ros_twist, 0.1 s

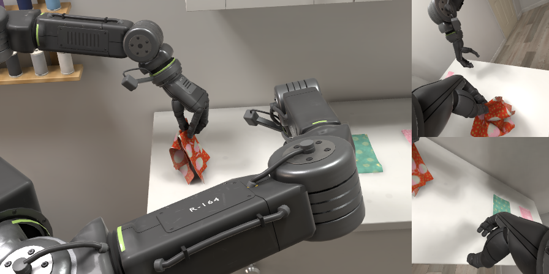R 605 -142 927, -28 -8 -96, 91 30 -29, 44, tips 12 11 104, 18 68 105, 3 68 105, -11 68 102, -24 69 92. L 558 73 962, -1 5 -100, -36 93 5, 0, tips 12 -32 106, 17 -42 105, 4 -41 106, -11 -39 102, -23 -40 92. Camera -63 -586 1606, 57 57 -59, 68 -73 -4

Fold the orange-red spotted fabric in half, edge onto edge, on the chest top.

right_twist: {linear: {x: 0.000, y: 0.000, z: 0.000}, angular: {x: 0.00, y: 0.00, z: 0.00}}
right_gripper: {position: 0.044}
right_thumb: {thumb_x: 0.000, thumb_y: 0.000, thumb_z: 0.000}
right_index: {index_x: 0.000, index_y: 0.000, index_z: 0.000}
right_middle: {middle_x: 0.000, middle_y: 0.000, middle_z: 0.000}
right_ring: {ring_x: 0.000, ring_y: 0.000, ring_z: 0.000}
right_little: {little_x: 0.000, little_y: 0.000, little_z: 0.000}
left_twist: {linear: {x: -0.063, y: 0.153, z: -0.013}, angular: {x: 0.15, y: 0.04, z: -0.08}}
left_gripper: {position: 0.000}
left_thumb: {thumb_x: 0.000, thumb_y: 0.000, thumb_z: 0.000}
left_index: {index_x: 0.000, index_y: 0.000, index_z: 0.000}
left_middle: {middle_x: 0.000, middle_y: 0.000, middle_z: 0.000}
left_ring: {ring_x: 0.000, ring_y: 0.000, ring_z: 0.000}
left_little: {little_x: 0.000, little_y: 0.000, little_z: 0.000}
